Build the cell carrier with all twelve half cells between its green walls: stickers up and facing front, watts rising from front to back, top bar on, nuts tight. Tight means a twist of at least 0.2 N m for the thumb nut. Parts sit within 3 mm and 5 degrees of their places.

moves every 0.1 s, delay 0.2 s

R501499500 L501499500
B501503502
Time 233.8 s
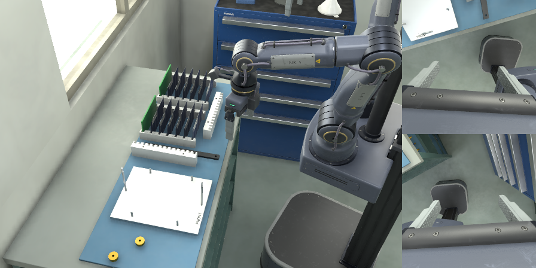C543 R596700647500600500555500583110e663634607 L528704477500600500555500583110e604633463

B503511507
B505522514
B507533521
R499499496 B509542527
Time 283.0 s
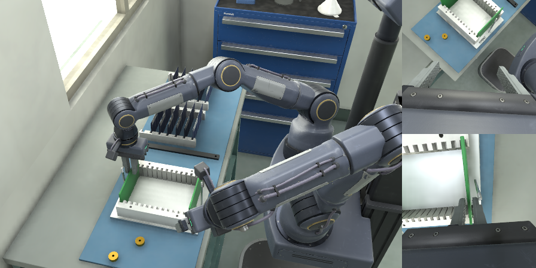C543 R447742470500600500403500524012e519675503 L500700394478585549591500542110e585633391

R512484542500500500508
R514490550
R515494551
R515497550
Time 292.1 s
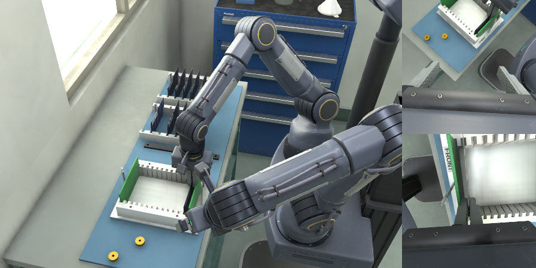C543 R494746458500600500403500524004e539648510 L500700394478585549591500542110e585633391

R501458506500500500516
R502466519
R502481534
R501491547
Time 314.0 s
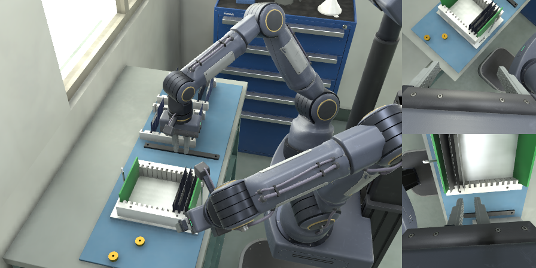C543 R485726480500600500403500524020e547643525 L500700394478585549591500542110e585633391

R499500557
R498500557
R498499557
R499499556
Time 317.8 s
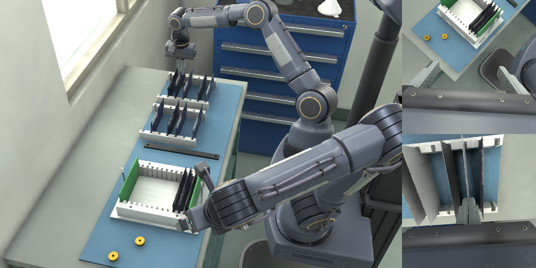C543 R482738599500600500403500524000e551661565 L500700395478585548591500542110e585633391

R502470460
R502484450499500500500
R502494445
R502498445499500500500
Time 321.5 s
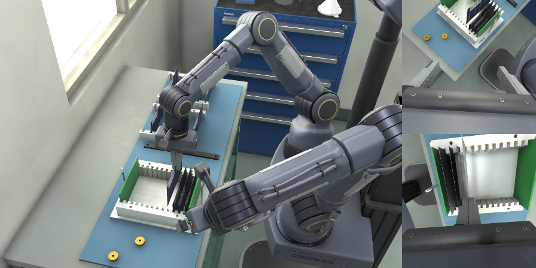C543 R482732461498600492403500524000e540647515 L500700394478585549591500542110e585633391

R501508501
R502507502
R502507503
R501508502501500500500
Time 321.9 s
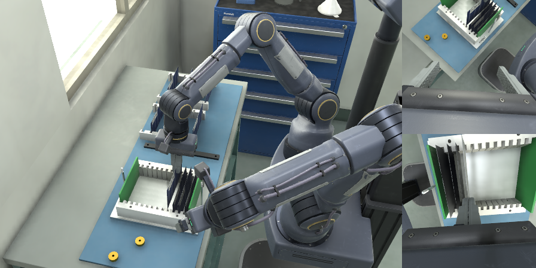C543 R482735462498600492403500524000e539648515 L500700394478585549591500542110e585633391

R501510500503500499500
R500514499505500499500
R500517498506500499500
R501516499504500499500
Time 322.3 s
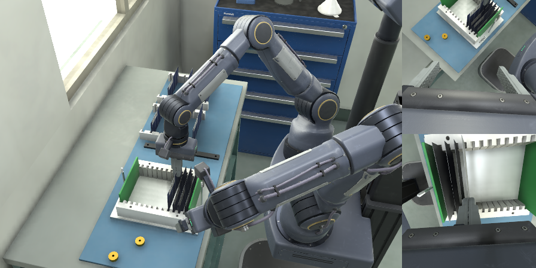C543 R482740461499600496403500524000e536650512 L500700394478585549591500542110e585633391

R501513500
R501508501
hold
hold
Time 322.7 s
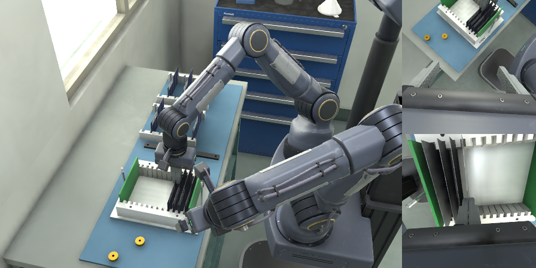C543 R482746461500600500403500524000e534653509 L500700394478585549591500542110e585633391

hold
R501499500500500500510
R501499500500500500508
hold
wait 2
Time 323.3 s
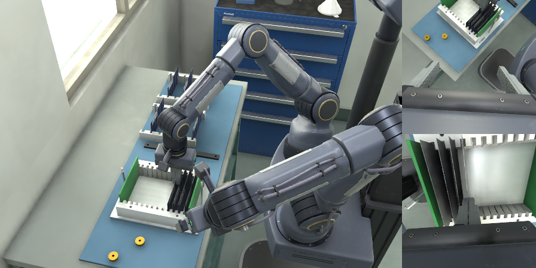C543 R482746461500600500403500524003e534653509 L500700394478585549591500542110e585633391

hold
hold
hold
R501492501
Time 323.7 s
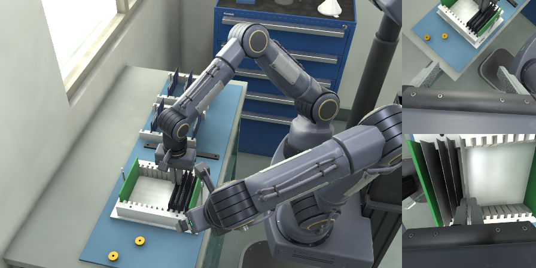C543 R482746461500600500403500524006e534653509 L500700394478585549591500542110e585633391

R501482501
R502470503
R501463507500500500514
R500470520
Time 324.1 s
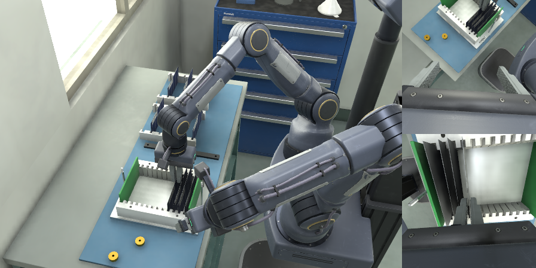C543 R482741461500600500403500524006e536650510 L500700394478585549591500542110e585633391

R499483534
R497493546
R497498551
R497499555
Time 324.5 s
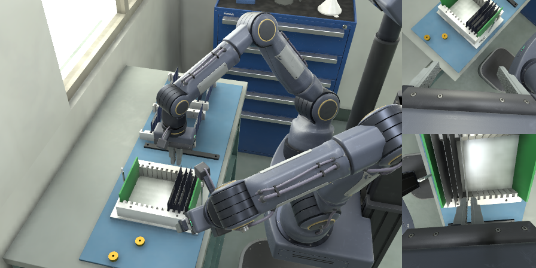C543 R482731471500600500403500524019e541646518 L500700394478585549591500542110e585633391

R498499553
R498500554
R498500553
R497499553
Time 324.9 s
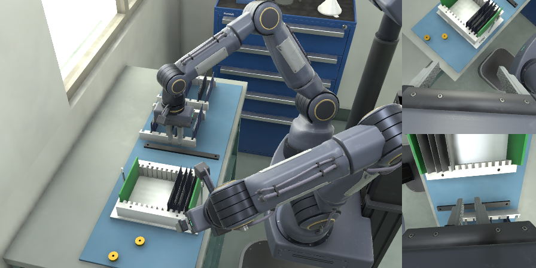C543 R480730495500600499403500524020e546645531 L500700394478585549591500542110e585633391

R497499555
R497500553
R497499553
R497499554
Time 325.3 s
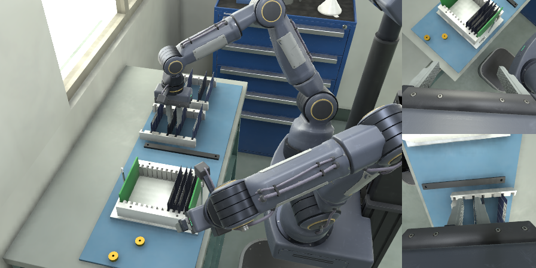C543 R479730518500600499403500524020e550645540 L500700394478585549591500542110e585633391

R497501552
R498508544
R499517531
R499531518
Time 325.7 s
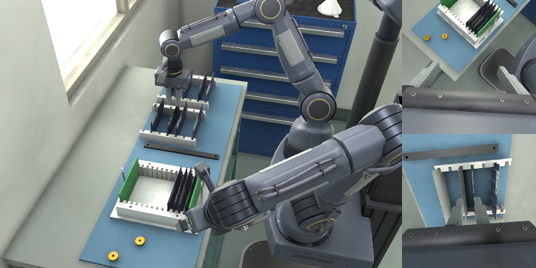C543 R478731540500600499403500524020e552647547 L500700394478585549591500542110e585633391

R500540507
R501535501
R501522499
R502510499
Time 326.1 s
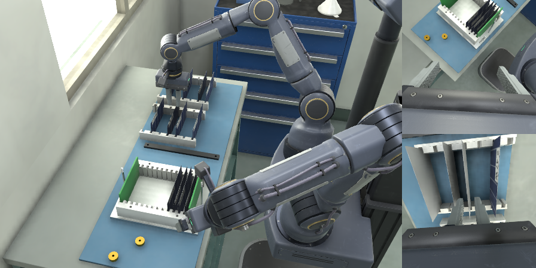C543 R477745547501600499403501524020e547652550 L500700394478585548591500542110e585633391

R502503500
hold
R500499500500500500480
hold
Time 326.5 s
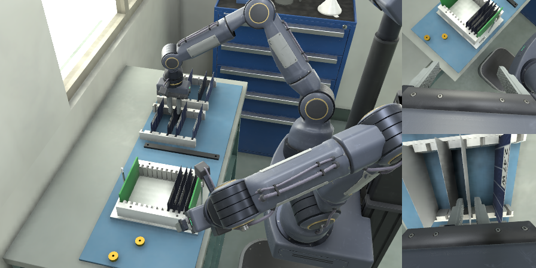C543 R478749547500600500403500524020e546653550 L500700394478585548591500542110e585633391

hold
hold
hold
hold
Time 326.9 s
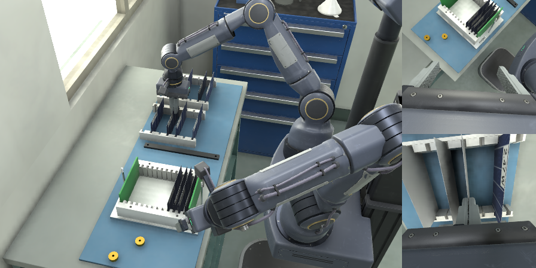C543 R477749547500600500403500524000e546653550 L500700394478585548591500542110e585633391

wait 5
R501499499
hold
hold
hold
R501492500
R501483500
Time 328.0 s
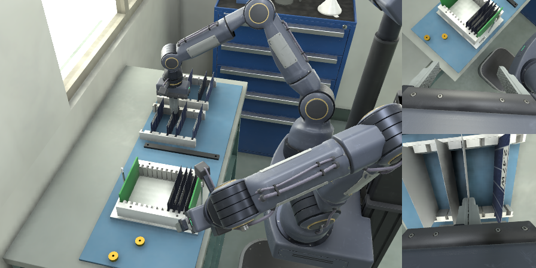C543 R477749546500600500403500524000e546653550 L500700394478585548591500542110e585633391

R501468499
R502457497
R502455487
R502459475
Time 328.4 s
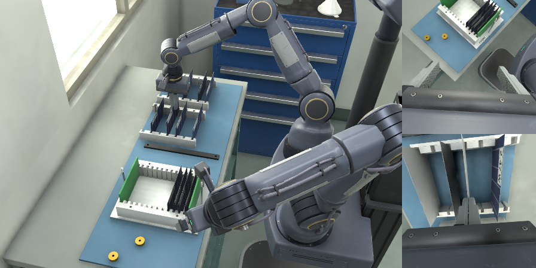C543 R477739546500600500403500524000e550649548 L500700394478585548591500542110e585633391

R502473462499500500500
R502486452498500501500
R502495447
R502498447499500500500
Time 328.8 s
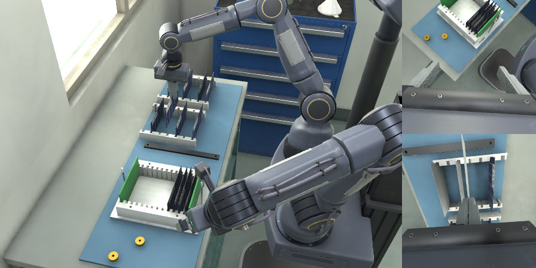C543 R478725534500600499403500524000e553645543 L500700394478585548591500542110e585633391

R503500448498500500500
R503500448
R503500448498500501500
R503499449
